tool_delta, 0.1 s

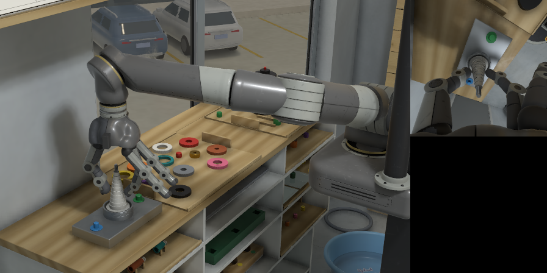R -196 712 1370, 0 100 0, 98 0 -17, 32, tips 0 -29 176, 30 123 158, 0 26 179, -30 122 159. Base. Camera 812, 0 39 92, 100 -1 0

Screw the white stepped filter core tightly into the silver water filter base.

R500500500500500471501t500501500i500502499m500500500r500503497 B500500500
